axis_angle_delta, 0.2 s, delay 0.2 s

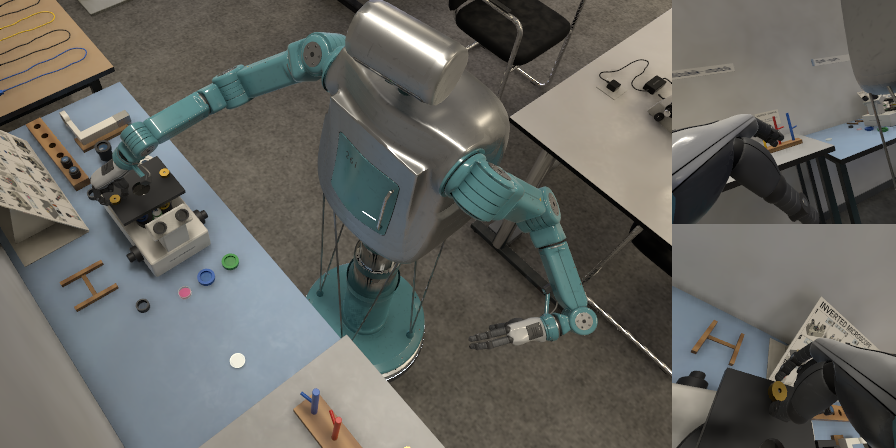R 551 -474 177, 1 -1 -100, 90 -44 1, 16, tips 9 25 124, 22 67 126, 6 45 69. L 45 399 150, 46 -58 -67, -83 -1 -55, 96, tips 15 12 123, 21 -106 124, 4 -106 125. Base. Camera 735 543 1471, -39 -39 -84, -77 64 6

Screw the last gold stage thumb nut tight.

right gripper: 0.0; thumb: -0.4 1.3 0.0; index: 0.5 -1.4 -0.1; middle: 0.0 0.0 -0.1
base: 0.0 0.0 0.0
